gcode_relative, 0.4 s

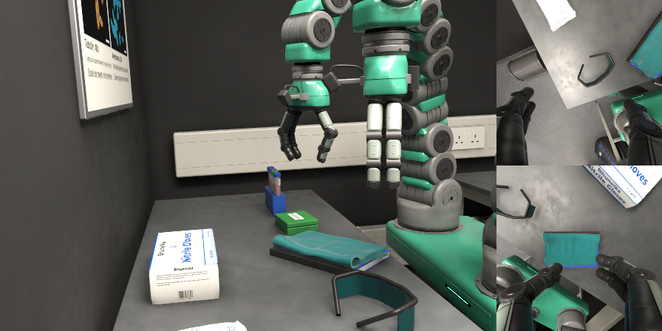R 446 84 228, 2 -3 -100, 70 -71 3, 49, tips 0 -33 145, 12 32 147, -12 32 147. L 400 400 251, 0 0 -100, -37 -93 0, 126, tips 0 75 145, 12 -74 147, -12 -74 147. Camera 626 1010 365, -6 -98 -16, -100 7 -5

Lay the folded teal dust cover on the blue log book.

M2
